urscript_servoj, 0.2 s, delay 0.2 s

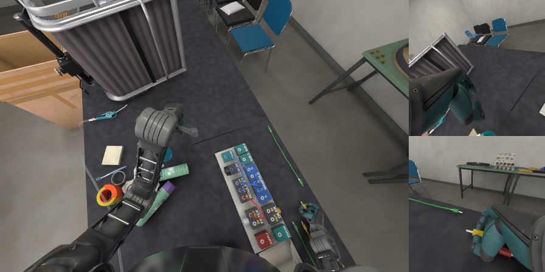R joints -58 18 25 91 -34 -1 122, 129 -562 23, 46 19 -87, 39 -92 0, 1, tips 18 34 106, 20 57 108, 6 44 66, -10 40 60. L joints 20 1 -27 131 -7 -115 23, 450 91 419, 0 0 -100, -100 0 0, 11, tips 18 -28 106, 18 -65 107, 6 -43 75, -10 -41 66. Torso joints 507. Base. Head 0 69. Camera 216 0 895, 36 0 -93, 0 -100 0
servoj([-1.0038, 0.3152, 0.4292, 1.5837, -0.5919, -0.0103, 2.1275]) # right
rq_move(251) # right
set_thumb([0.018, 0.034, 0.106]) # right
set_index([0.020, 0.057, 0.108]) # right
set_middle([0.006, 0.044, 0.066]) # right
set_ring([-0.010, 0.040, 0.060]) # right
servoj([0.3521, 0.0206, -0.4747, 2.2837, -0.1263, -2.0093, 0.4077]) # left
rq_move(226) # left
set_thumb([0.018, -0.028, 0.106]) # left
set_index([0.018, -0.065, 0.107]) # left
set_middle([0.006, -0.043, 0.075]) # left
set_ring([-0.010, -0.041, 0.066]) # left
set_torso([0.507])
set_base([0.000, 0.000, 0.0000])
set_head([0.0004, 1.1998])

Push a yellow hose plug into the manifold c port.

servoj([-1.0392, 0.3313, 0.4285, 1.6281, -0.5722, -0.0319, 2.1374]) # right
rq_move(255) # right
set_thumb([0.018, 0.042, 0.102]) # right
set_index([0.020, 0.049, 0.103]) # right
set_middle([0.006, 0.045, 0.063]) # right
set_ring([-0.010, 0.041, 0.057]) # right
rq_move(225) # left
set_thumb([0.017, -0.028, 0.106]) # left
set_base([0.000, 0.000, -0.0002])
